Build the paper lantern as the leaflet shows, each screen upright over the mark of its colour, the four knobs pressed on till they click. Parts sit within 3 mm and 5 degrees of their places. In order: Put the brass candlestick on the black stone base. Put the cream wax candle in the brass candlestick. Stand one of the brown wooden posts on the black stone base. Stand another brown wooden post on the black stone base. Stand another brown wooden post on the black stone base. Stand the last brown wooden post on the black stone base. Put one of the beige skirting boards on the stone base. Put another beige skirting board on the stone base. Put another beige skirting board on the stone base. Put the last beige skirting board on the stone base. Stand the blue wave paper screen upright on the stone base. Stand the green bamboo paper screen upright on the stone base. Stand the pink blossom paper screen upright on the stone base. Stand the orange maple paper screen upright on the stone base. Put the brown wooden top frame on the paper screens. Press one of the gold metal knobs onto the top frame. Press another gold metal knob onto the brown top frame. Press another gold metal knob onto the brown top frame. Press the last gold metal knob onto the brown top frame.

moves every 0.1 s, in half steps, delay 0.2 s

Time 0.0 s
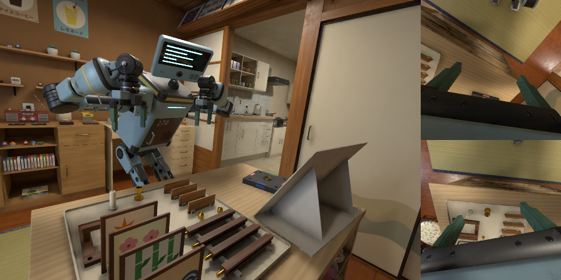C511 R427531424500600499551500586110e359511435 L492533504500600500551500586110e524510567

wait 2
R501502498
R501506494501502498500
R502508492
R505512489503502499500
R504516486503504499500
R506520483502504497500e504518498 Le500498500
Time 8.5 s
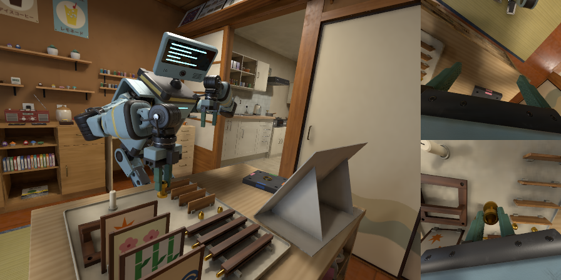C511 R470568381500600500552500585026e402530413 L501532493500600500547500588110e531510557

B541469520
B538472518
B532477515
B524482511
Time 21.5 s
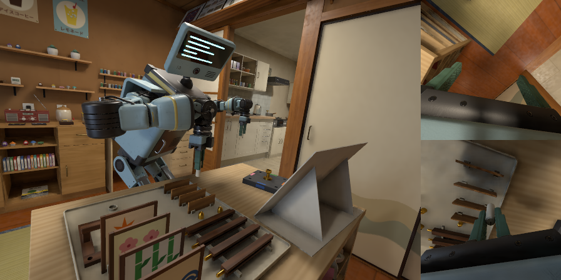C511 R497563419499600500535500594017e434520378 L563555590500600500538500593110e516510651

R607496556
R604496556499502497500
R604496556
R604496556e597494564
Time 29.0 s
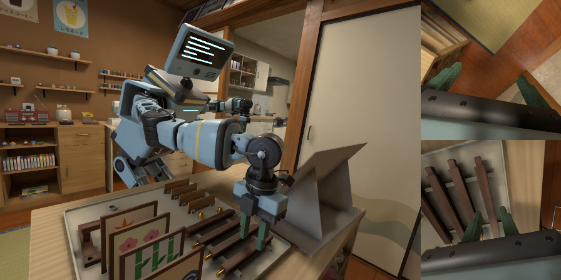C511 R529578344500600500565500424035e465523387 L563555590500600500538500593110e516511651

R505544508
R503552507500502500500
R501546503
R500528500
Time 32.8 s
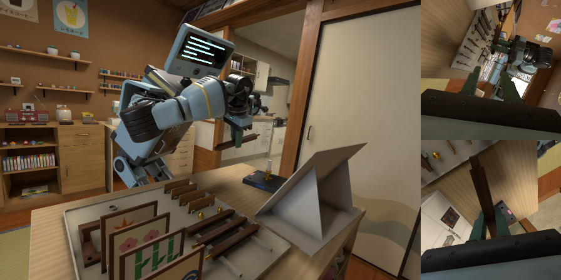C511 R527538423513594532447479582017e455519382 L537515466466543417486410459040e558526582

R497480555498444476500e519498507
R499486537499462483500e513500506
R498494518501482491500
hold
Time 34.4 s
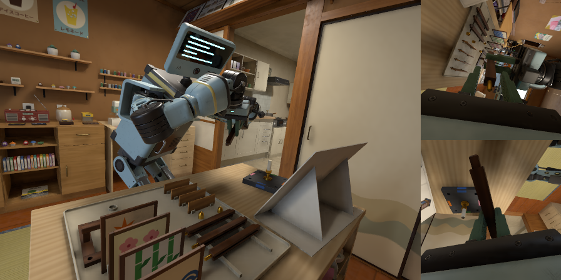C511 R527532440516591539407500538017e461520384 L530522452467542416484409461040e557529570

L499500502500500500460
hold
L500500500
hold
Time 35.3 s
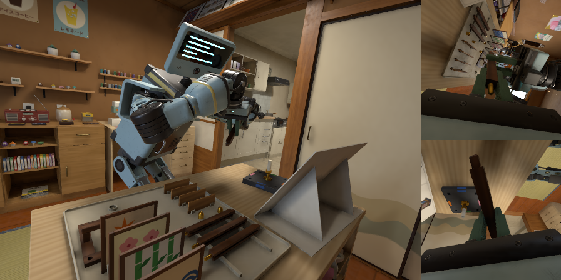C511 R527532440516590539407500538017e460520384 L529523451467543416484409461018e557529569

hold
R498488496
R494468487
R491452469500508504500
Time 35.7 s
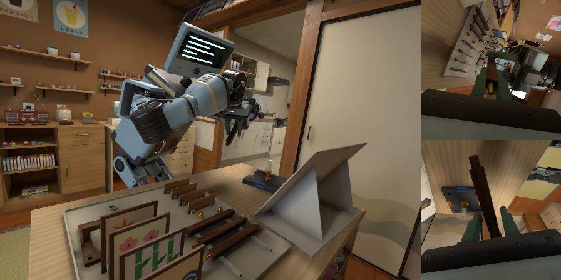C511 R527532440516591539407500538036e460520384 L529523451467542416483409461018e557529569

R490448452500522512500
R492470441500540519500 L505502503506496506500e504490505
R495510439502560527500 L514506508517488518500
R498538438503572530500 L524512515531478530500
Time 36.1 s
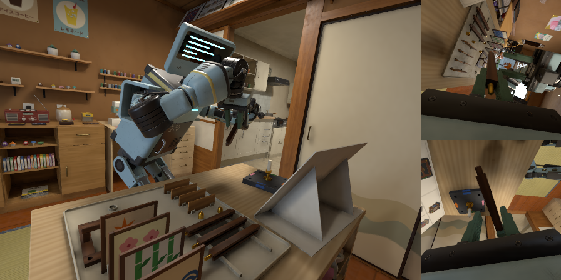C511 R525522432516591538412495548036e460515383 L529523451467543416484410460018e557529569

R499544436502576532500e467500489 L533516523541468541500
R499546436500576531500e469496490 L539518528547460545500
R500544439501578529500 L541518529551456547500
R500544439499578528500 L541520529552452546500
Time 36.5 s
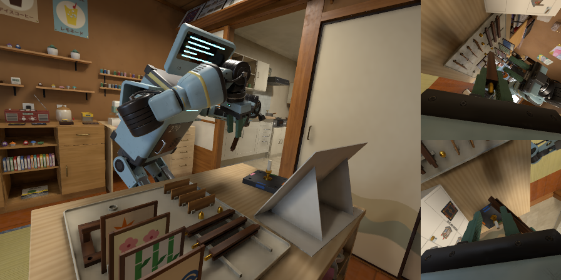C511 R524529419513594532452478585036e453515381 L535526455470555422515422439018e558524570

R499544436499578525500 L542518528549448542500e503454499
R499546436499578525500 L541518529547444538500e502454501
R498546438499578525500 L541516529545440537500e500460496
R500544439498580522500 L541518529545438534500e499462495
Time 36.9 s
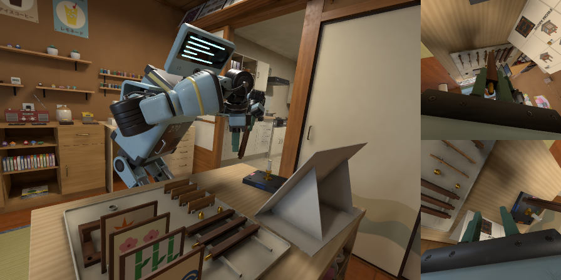C511 R524539405511596525513473596036e448515380 L544530462476573436561460431018e559515570

R501544437496580518500 L541518529545436530500
R501544437496580518500 L542516531543432526500
R499544436496580518500 L542516531540430522500
R501542437495580516500 L542514531541430518500
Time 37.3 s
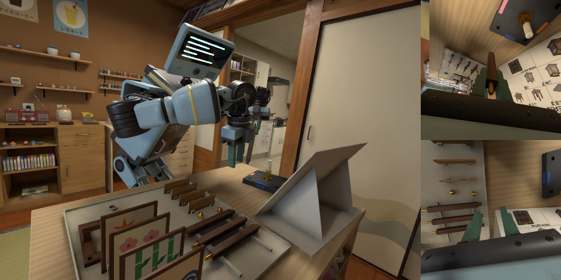C511 R524549391508598518568481570036e446517379 L553534468482587454592499462018e559506569

R500544439494580513500 L541514532538428514500e494464480
R498546438494582513500e497504501 L541514532536426510500e493466481
R499544436494582513500 L542514531535424507500e491472480
R499544436493582512500 L541516529533424504500e491478476
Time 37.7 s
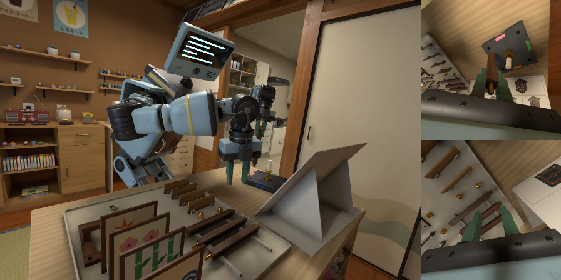C511 R523559378505599512598493518036e446519379 L562537475490596473597514517018e557500566

R501542437492582509500 L541512529532424498500e491478473
R500542439491580506500 L533514527526438495500
R499542441491578506500 L522520518516458496500
R500540451492564505500 L513516510508478498500
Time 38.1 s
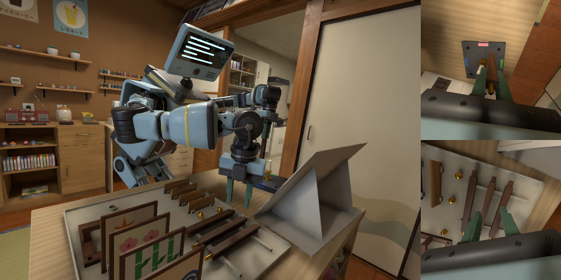C511 R523568364502600505591501458036e448521380 L571540481498600494572505569018e556494561

R501538468495540501500 L507508504504490498500
R500528484496520500500
R500514496
hold
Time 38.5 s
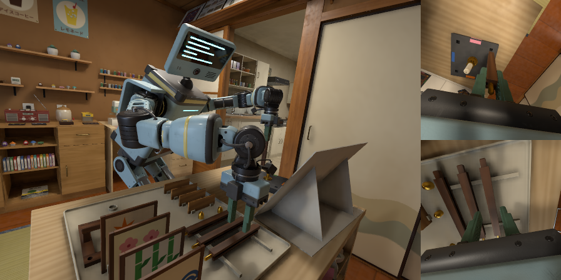C511 R523577354500600500566500425036e451524381 L574543483501600500560499580018e555494558

hold
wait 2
L497502501
L496506502
L496510502
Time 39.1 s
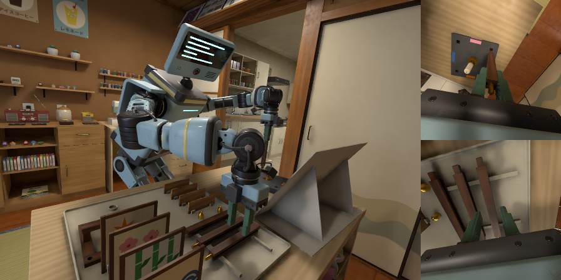C511 R523578354500600500565500424036e451525381 L574543483501600500561499579018e555494559

L496512502499502502500
L496510502
L496510502
L496512502
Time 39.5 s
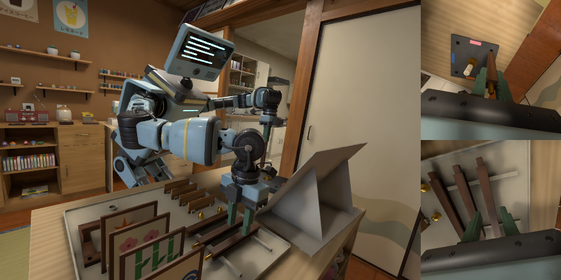C511 R523578354500600500565500424036e451525381 L573545484500600500561500579018e556495559

L497512501
L499510502
L499510502
L500512500
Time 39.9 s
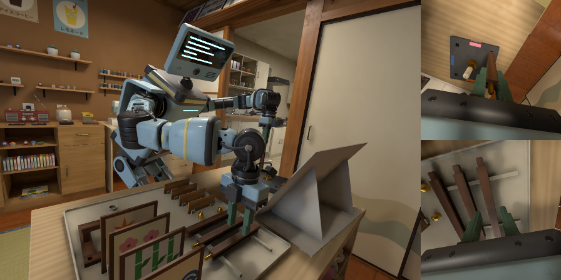C511 R523578354500600500565500424036e451525381 L572547484500600500561500579018e556497560

L500512500
L498512499
L498512499500500500500
L500512500
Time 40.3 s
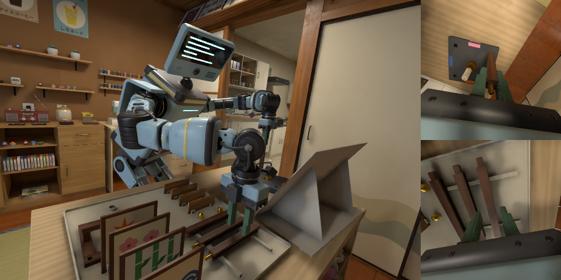C511 R523578354500600500565500424036e451525381 L572549484500600500561500579018e556498560

L500512500
L500510500
hold
hold
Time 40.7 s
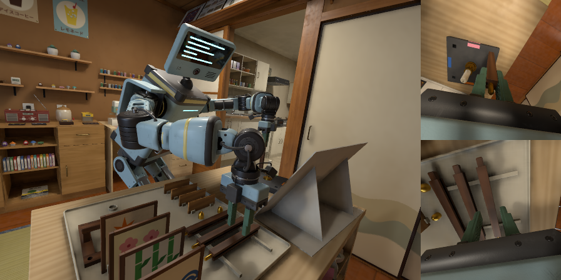C511 R523578354500600500565500424036e451525381 L572552484501600500561499579018e556499560

R500500500 L500500500
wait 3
R503524502500502500500 L500500500500500500516
R507546504
R505554503502502501500
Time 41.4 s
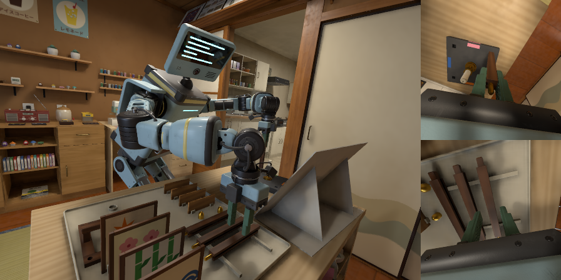C511 R523578354500600499565499424036e451525381 L572552484501600500561500579018e556499560

R502546501
R500528500
hold
hold
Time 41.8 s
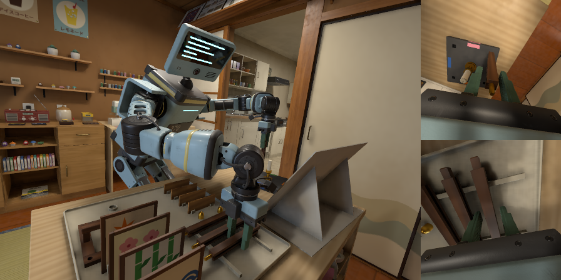C511 R524589355500600500564500423036e452529383 L572552484501600500561500579034e556499560

R499500502500500500464
hold
R500500500
hold
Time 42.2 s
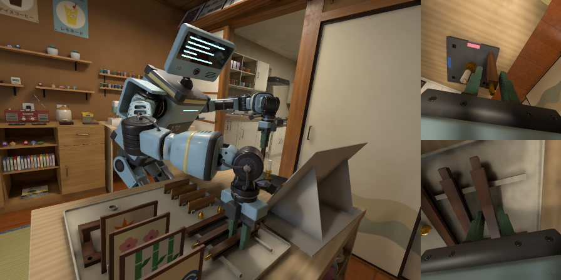C511 R524589355500600500564500423019e452529383 L572552484500600500561500579034e556499560

hold
hold
R500476500 L500472500
R500448500 L500442500
R500416500 L498408499
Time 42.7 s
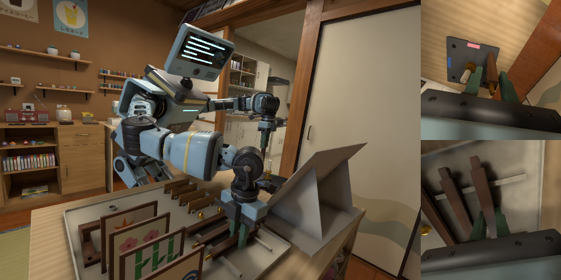C511 R524589355500600500564500423017e452529383 L572552484500600500561500579034e556499560

R500396500 L498392499e485446491
R501386498 L500404500e484448488
R499384497 L500432500
R501388498e512448500 L500466500
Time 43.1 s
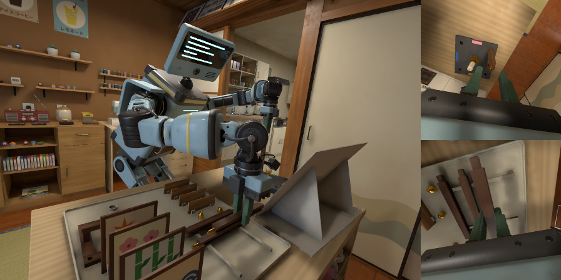C511 R524569355500600500564500423017e452523381 L572531484501600500561500579034e554491559

R501394498497500501500
R500414500
R500444500
R500472500 L501500498
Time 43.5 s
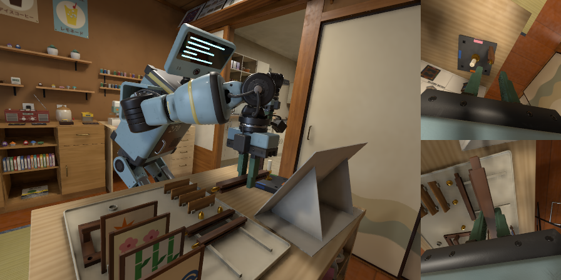C511 R524546355500600500564499423017e454513381 L572525484500600500561499579034e553486558

hold
L500500500
hold
B500500499
B499496493
B496489481
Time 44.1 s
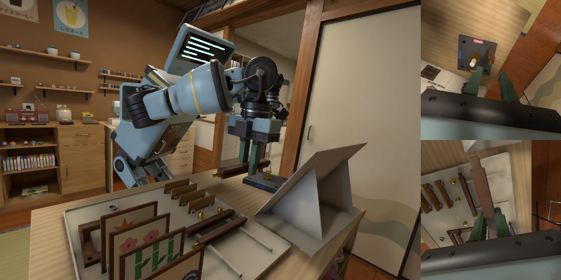C511 R524540355500600500564500423017e456510382 L572525484501600500561499579034e553486558

L498498496500500500500 B493482467
L494498494 B491476456
B489471448
B488468443
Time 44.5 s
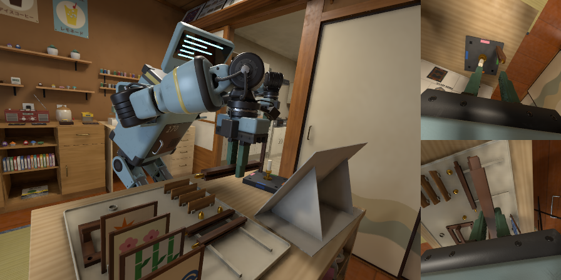C511 R512540347500600499560500420017e445510378 L567525474500600500566500576034e551486548

B487468443
B488470445
B489474451
B492479460
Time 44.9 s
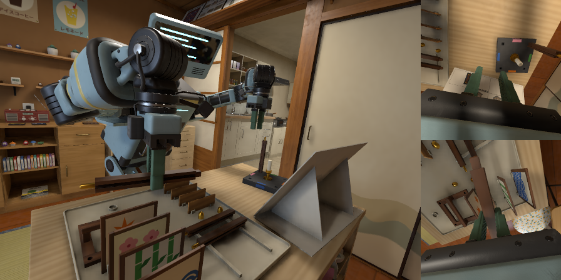C511 R470541326500600500546500411017e410510368 L546525442500600500577500564034e543486518

B494485472
B497492485
hold
hold
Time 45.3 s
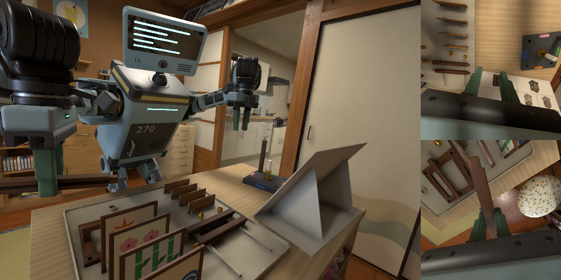C511 R438541316500600500535500406017e383510365 L527525422501600500584499554034e534486497

hold
hold
hold
hold
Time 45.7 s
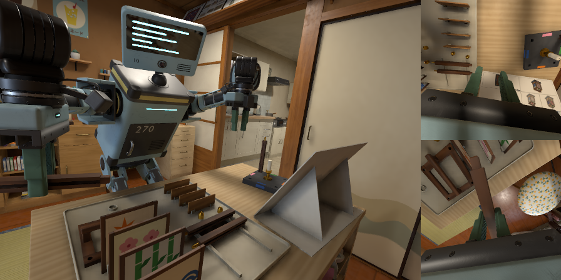C511 R437540316500600500534500406017e382510365 L527525421500600500585500553034e534486496

hold
R502500504500498500500 L500500500499502502507
R509498520501482498500 L493498500496516510500
R518496539500464496500 L488496500491532518500
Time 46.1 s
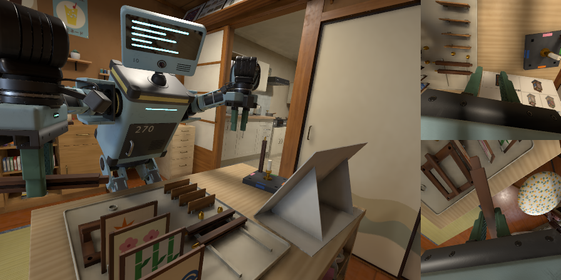C511 R437540316500600500534500406017e382510365 L526525421500600500585500553035e534486496

R528494562502442492500 L483492501485550528500
R536494578502426489500 L478490501478564536500
R540492588500420488500 L476488502471570536500
R541492591498418487500e486504501 L474488500465570535500e521540520
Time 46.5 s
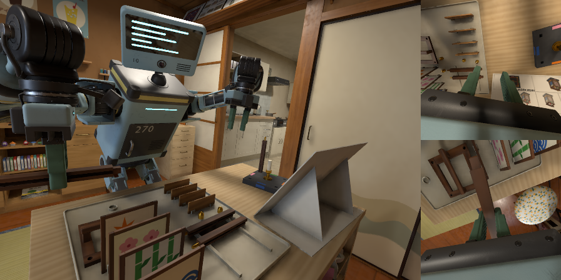C511 R440540324503600500557498418017e379511365 L524524421487599495594514532041e536490498

R541492591498416487500e490502501 L474486500458568535500e517544518
R541492591497416486500 L474484500451564534500e518548513
R544492590495416485500 L477486500446560530500e516554517
R542492589493418484500 L477484500443558528500
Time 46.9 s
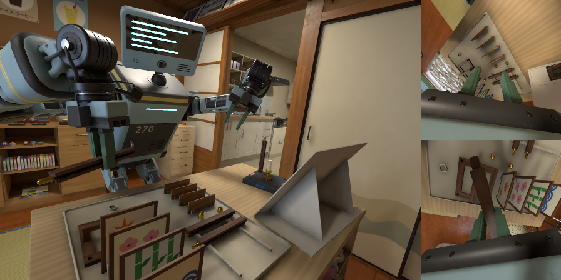C511 R449538343511599502594490466017e376513365 L518521421456589485588540475041e540499502

R542492589492418483500 L476484502439554526500
R542492589489418484500 L476482502435548526500
R541492591485418482500 L476482502431544526500
R542492589485420482500 L477486500434536523500e497562505
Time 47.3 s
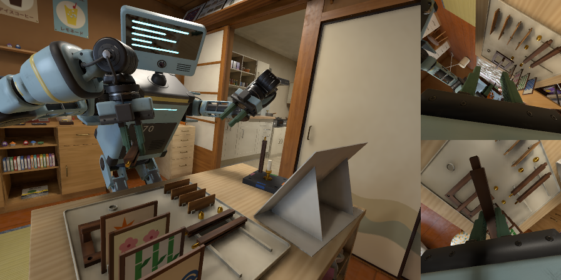C511 R458536362520598506594479527017e378514365 L513517421430568477558534426041e543511504

R542490589483420482500 L466498494456522515500e496542502
R540490588481422481500 L460510489480510506500e495526497
R538492587479422480500 L472510492e495516497
R540492588479422480500 L490506496
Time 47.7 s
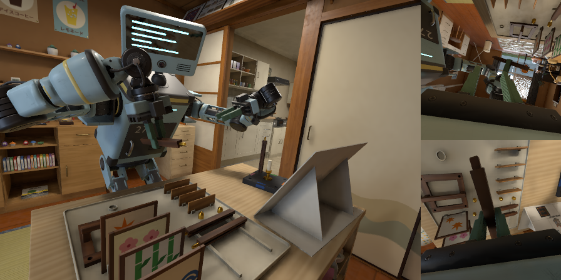C511 R468535381528596509557476579017e385516365 L507515421414544472532503405041e542523506

R541492586476424481500e551498505
R539492582476428481500 L500500500
R529492564480444483500
R520494545487462487500
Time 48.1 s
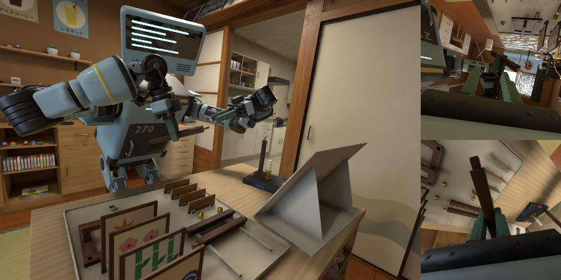C511 R477533400536593511501488599017e395517366 L504516420414542472531500405041e542525505

R510498522494480494500
hold
hold
hold
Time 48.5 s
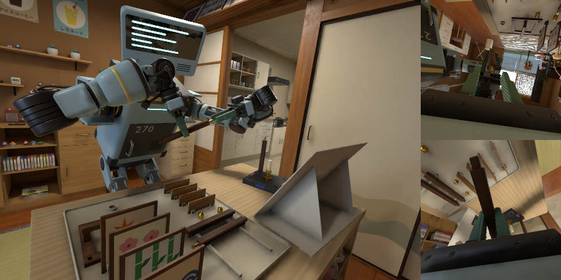C511 R481532411540591513469500595017e402517367 L503516420414542472531500405041e542525505

L489510498497498501500
L475522494496496502500
L466524491
L461522488
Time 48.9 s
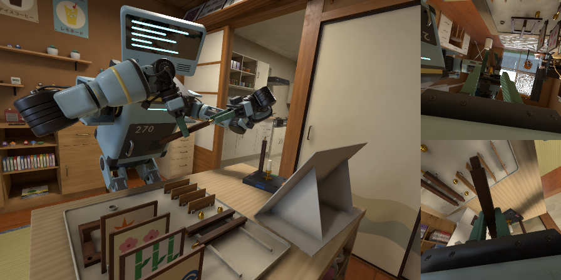C511 R482532411540591513469500595017e402517367 L502518419414542471532499405041e542526505

L462518486
L469514490
L484508495
hold
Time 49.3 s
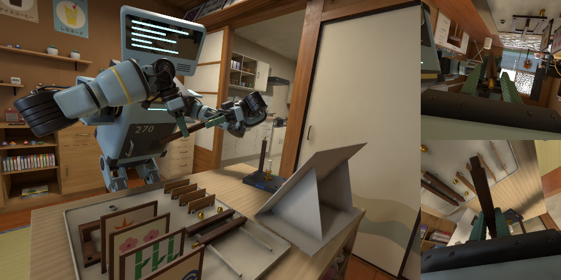C511 R481532411540591513469500595017e402517367 L493522417414541470532499405041e540531504

hold
L500500500500500500460
hold
hold
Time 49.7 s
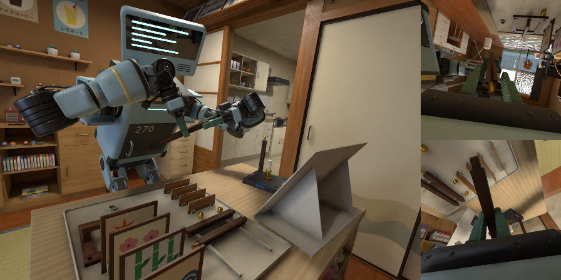C511 R482532411540591513469500595017e402517367 L492523416414541470532499405041e540532504

hold
hold
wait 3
R500500500500500500519
hold
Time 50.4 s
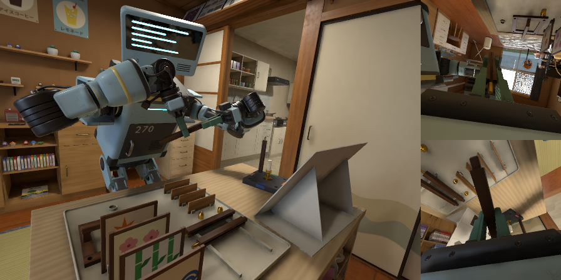C511 R481532411540591513469500595017e402517367 L492523416414541470532499405018e540532504

hold
hold
R495488497
R485466493
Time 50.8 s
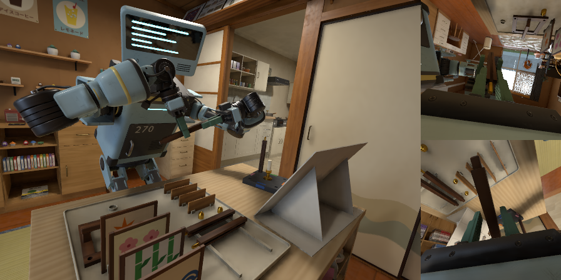C511 R481532411540591513469500595036e402517367 L492523416414541470532499405018e540532504

R482454487503510502500
R487456476509526508500
R501482463515544514500 L515500507508496498500
R524524456521564520500 L538498518524490496500
